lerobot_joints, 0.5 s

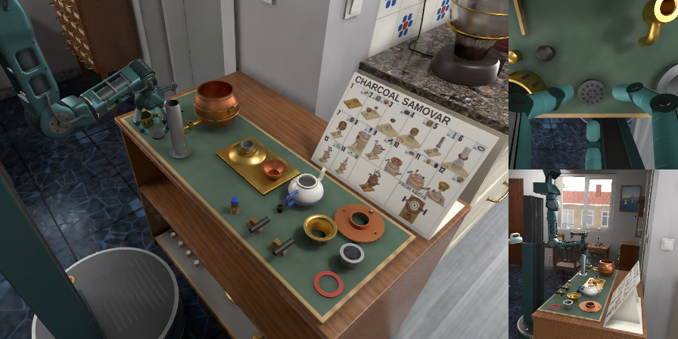R joints -10 -5 105 31 -73 128, 380 107 56, 1 0 -100, -51 -86 0, 55, tips 0 -36 152, 31 18 153, -31 18 152. Torso joints 767. Base. Camera -19 -886 778, 48 57 -67, 77 -64 0
{"j1.pos": -9.9, "j2.pos": -5.4, "j3.pos": 104.7, "j4.pos": 30.8, "j5.pos": -73.0, "j6.pos": 128.1, "grip.pos": 37, "thumb_x.pos": 0.0, "thumb_y.pos": -35.8, "thumb_z.pos": 152.3, "index_x.pos": 30.8, "index_y.pos": 17.8, "index_z.pos": 152.5, "middle_x.pos": -30.8, "middle_y.pos": 17.8, "middle_z.pos": 152.4, "t1.pos": 767.4, "forward.pos": 0.0, "left.pos": 0.0, "turn_left.pos": 0.0}

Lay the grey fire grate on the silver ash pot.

{"j1.pos": -9.8, "j2.pos": -4.9, "j3.pos": 98.3, "j4.pos": 32.1, "j5.pos": -68.2, "j6.pos": 125.0, "grip.pos": 37, "thumb_x.pos": 0.0, "thumb_y.pos": -35.0, "thumb_z.pos": 152.3, "index_x.pos": 31.4, "index_y.pos": 18.1, "index_z.pos": 152.4, "middle_x.pos": -30.2, "middle_y.pos": 17.5, "middle_z.pos": 152.3, "t1.pos": 767.4, "forward.pos": 0.0, "left.pos": 0.0, "turn_left.pos": 0.0}
